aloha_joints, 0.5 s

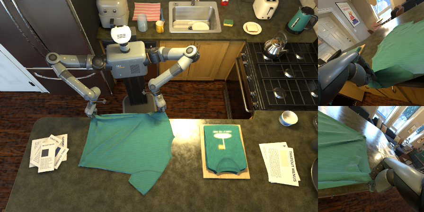R joints 65 112 -78 143 -126 71 -78, 380 -323 67, 0 0 -100, 74 -67 0, 0, tips 16 37 124, 24 51 124, 6 50 126, -14 43 56. L joints 113 85 -116 144 -132 74 -64, 427 196 105, 17 0 -98, -90 -39 -16, 0, tips 12 -49 119, 22 -35 118, 6 -64 127, -13 -48 119. Torso joints 692. Base. Camera 1079 116 1459, -45 5 -89, 14 99 -1
[1.978, 1.479, -2.028, 2.517, -2.310, 1.286, -1.111, 0.00, 0.012, -0.049, 0.119, 0.022, -0.035, 0.118, 0.006, -0.064, 0.127, -0.013, -0.048, 0.119, 1.139, 1.955, -1.367, 2.501, -2.208, 1.245, -1.354, 0.00, 0.016, 0.037, 0.124, 0.024, 0.051, 0.124, 0.006, 0.050, 0.126, -0.014, 0.043, 0.056, 0.692, 0.000, 0.000, 0.000]

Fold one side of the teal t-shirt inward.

[2.154, 1.511, -2.014, 2.435, -2.094, 1.237, -1.331, 0.00, 0.021, -0.077, 0.102, 0.022, -0.025, 0.112, 0.006, -0.045, 0.118, -0.013, -0.048, 0.118, 1.154, 1.997, -1.351, 2.507, -2.166, 1.234, -1.393, 0.00, 0.022, 0.078, 0.101, 0.022, 0.032, 0.115, 0.006, 0.028, 0.112, -0.013, 0.042, 0.056, 0.692, 0.000, 0.000, 0.000]
